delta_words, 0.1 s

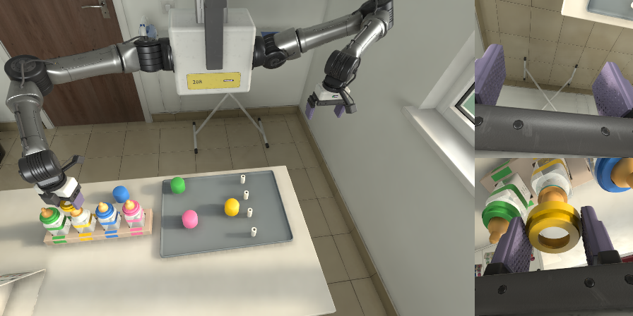R -483 745 442, 0 100 0, 99 0 -12, 53. L 323 571 710, 0 100 0, -99 0 -15, 94. Base. Camera 940, 4 76 65, 100 -5 0

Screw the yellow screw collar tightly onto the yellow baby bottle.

R down 6 close 6 B500500500
